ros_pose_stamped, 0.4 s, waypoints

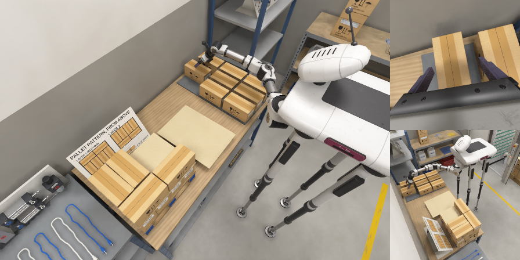R 943 -269 1018, 57 -3 -82, -5 -100 1, 107. Base. Camera 170 827 2081, 34 -45 -83, -80 -60 0
pose: {position: {x: 0.9434, y: -0.2694, z: 1.0178}, orientation: {x: 0.954, y: -0.020, z: 0.297, w: 0.011}}
gripper: {position: 0.1069}
base: {forward: 0.0000, left: 0.0000, turn_left: 0.000}

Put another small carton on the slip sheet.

pose: {position: {x: 0.9529, y: -0.2539, z: 0.9849}, orientation: {x: 0.954, y: -0.029, z: 0.297, w: 0.014}}
base: {forward: 0.0000, left: 0.0001, turn_left: 0.000}
